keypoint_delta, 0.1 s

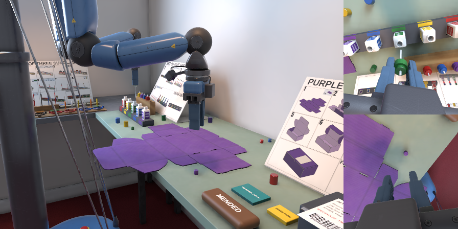R 69 220 777, 0 100 0, -39 0 -92, 30. L -183 187 1426, 0 100 0, -10 1 99, 23. Base. Camera 366, 0 24 97, 100 1 0

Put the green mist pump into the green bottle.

R500500500500500500500500500 L493505494500500477501501523 B500500500
